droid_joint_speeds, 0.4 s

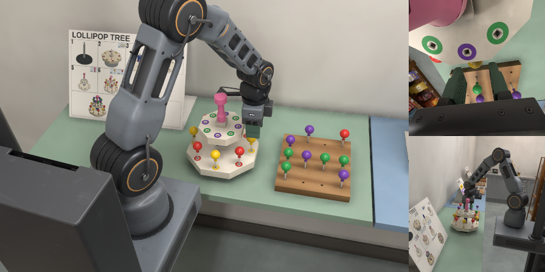R joints 26 25 117 -1 37 -121, 420 -177 135, 0 -1 -100, 100 10 0, 39. Torso joints 536. Base. Camera -426 -391 894, 68 30 -67, 35 -94 -6

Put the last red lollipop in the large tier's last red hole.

[0.26, 0.34, -0.67, 0.02, 0.36, 0.03, 0.59, 0.000, 0.000, 0.000, 0.000]
